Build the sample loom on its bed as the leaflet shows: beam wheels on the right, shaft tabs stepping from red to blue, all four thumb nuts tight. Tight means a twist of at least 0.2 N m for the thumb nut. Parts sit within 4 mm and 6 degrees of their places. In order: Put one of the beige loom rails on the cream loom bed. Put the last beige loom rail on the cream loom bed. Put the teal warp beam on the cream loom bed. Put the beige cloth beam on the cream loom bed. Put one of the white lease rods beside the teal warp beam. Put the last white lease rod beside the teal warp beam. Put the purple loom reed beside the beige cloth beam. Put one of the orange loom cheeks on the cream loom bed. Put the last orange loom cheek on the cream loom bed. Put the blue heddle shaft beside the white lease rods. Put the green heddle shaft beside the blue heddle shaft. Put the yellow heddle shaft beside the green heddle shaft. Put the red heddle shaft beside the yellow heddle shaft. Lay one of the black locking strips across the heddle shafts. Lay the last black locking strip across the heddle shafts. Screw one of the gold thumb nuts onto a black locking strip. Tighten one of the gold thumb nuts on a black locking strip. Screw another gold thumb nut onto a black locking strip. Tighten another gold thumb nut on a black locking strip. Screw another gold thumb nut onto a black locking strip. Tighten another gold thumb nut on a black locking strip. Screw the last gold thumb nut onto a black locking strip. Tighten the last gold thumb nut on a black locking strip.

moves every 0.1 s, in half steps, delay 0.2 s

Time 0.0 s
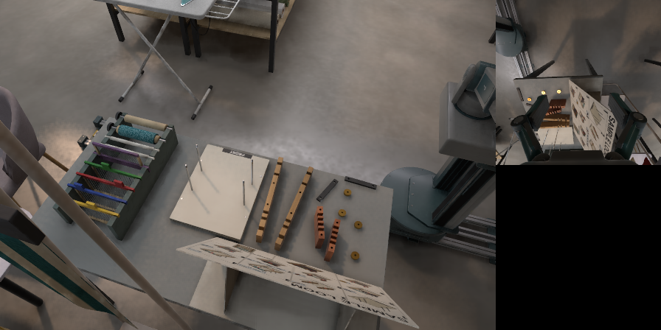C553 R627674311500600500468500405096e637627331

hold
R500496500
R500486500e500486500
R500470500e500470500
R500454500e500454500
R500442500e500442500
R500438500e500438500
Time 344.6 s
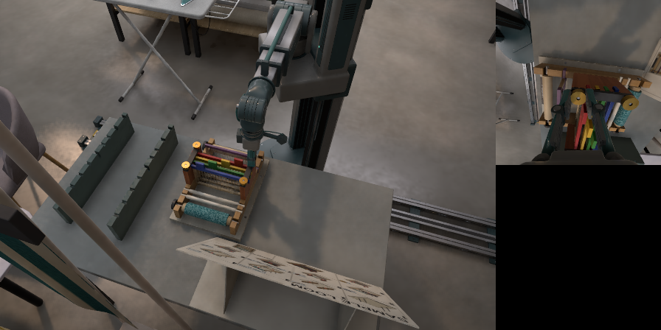C553 R504733432499600501485501401024e511678455

R500498500500516500500
R500498500500526500500
R500498500500526500500
hold
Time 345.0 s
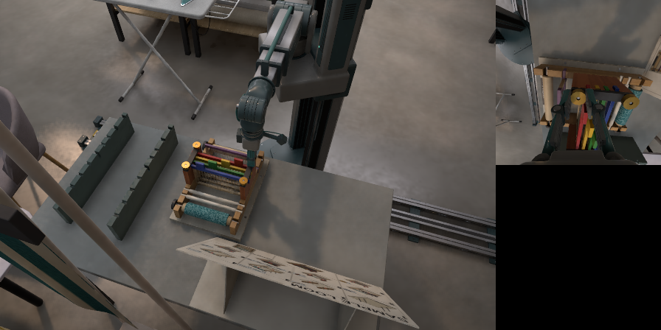C553 R504733432499600501480501402024e511678455

hold
hold
hold
R500498500500502500514
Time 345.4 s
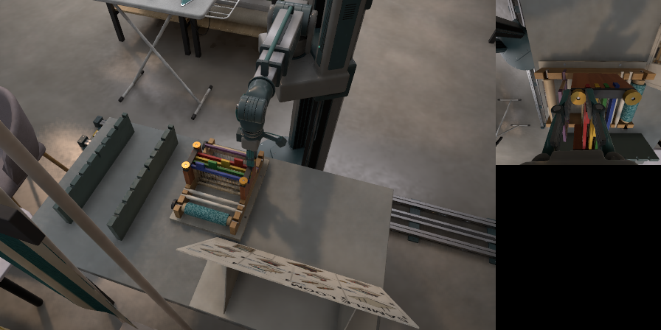C553 R504733432499600501472501404024e511678455

R500498500500502500507
hold
hold
hold
hold
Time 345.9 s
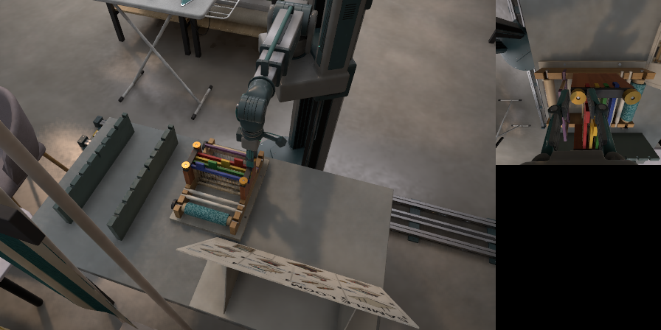C553 R504733432499600501472500404031e511678455

R500490500
R500472500
R500444500
R498414500
R498396498
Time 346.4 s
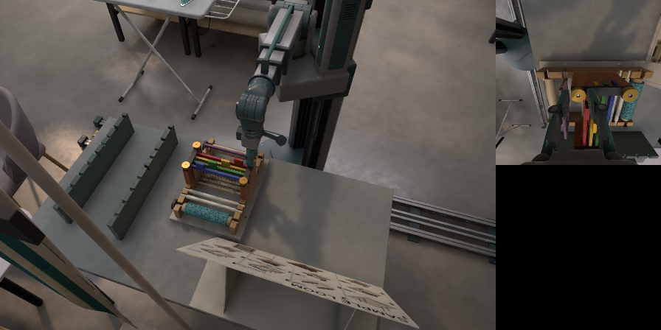C553 R504730432499600501471500404031e511677455

R498392498
R500406498
R500428500
R500456500
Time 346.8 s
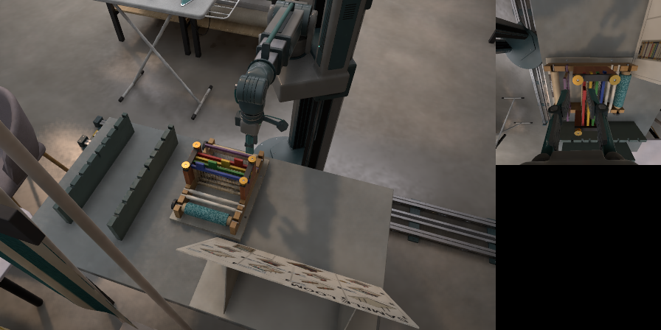C553 R504713432499600500471500404031e511663454

R500478500
hold
hold
hold
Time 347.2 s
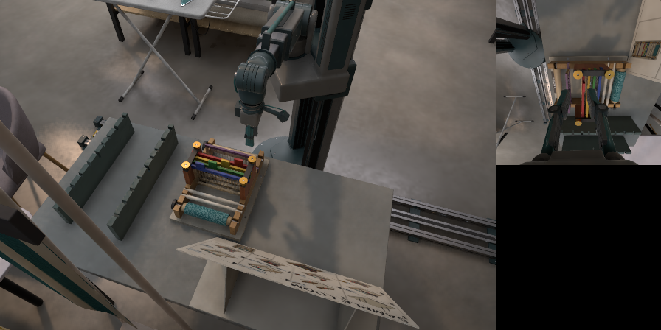C553 R504705432499600501471500404031e510655454

hold
hold
hold
R500502500
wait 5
